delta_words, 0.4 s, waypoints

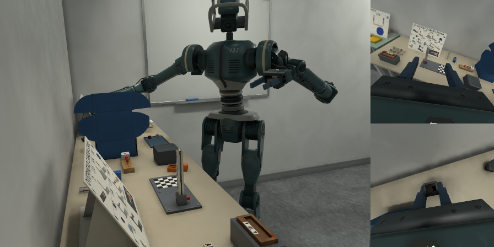R -597 424 1723, -48 87 -12, -23 1 97, 27. L 286 123 1186, -84 30 -45, -47 0 88, 65. Base. Camera 526, -1 22 98, 100 3 0

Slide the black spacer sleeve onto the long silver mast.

R left 1 up 147 away 3 tipaway 0 close 12 L right 0 B500500500
